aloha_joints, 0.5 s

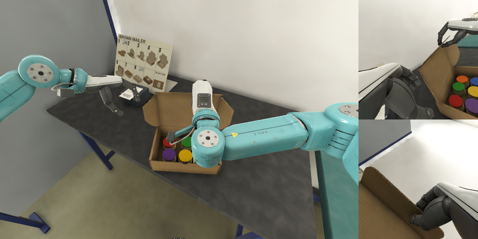R joints 86 20 -100 120 -18 -103 96, 537 -28 1093, 83 -1 -56, 56 0 83, 0, tips 16 38 124, 20 53 124, 6 53 126. L joints 59 60 -42 109 90 -58 8, 503 204 1059, -2 -38 -92, -81 55 -21, 57, tips 15 -11 124, 21 -83 125, 4 -83 125. Torso joints 318. Base. Head 4 46. Camera 145 6 1375, 69 5 -72, 7 -100 0
[1.024, 1.048, -0.731, 1.901, 1.577, -1.010, 0.135, 0.59, 0.015, -0.011, 0.124, 0.021, -0.083, 0.125, 0.004, -0.083, 0.125, 1.493, 0.346, -1.751, 2.097, -0.314, -1.796, 1.672, 0.00, 0.016, 0.038, 0.124, 0.020, 0.053, 0.124, 0.006, 0.053, 0.126, 0.318, 0.000, 0.000, 0.000, 0.072, 0.805]

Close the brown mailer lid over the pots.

[1.023, 1.048, -0.731, 1.901, 1.577, -1.009, 0.135, 0.60, 0.015, -0.011, 0.124, 0.021, -0.083, 0.125, 0.004, -0.083, 0.125, 1.493, 0.346, -1.750, 2.097, -0.313, -1.796, 1.672, 0.30, 0.016, 0.023, 0.124, 0.020, 0.071, 0.125, 0.006, 0.072, 0.126, 0.318, 0.000, 0.000, 0.000, 0.071, 0.804]
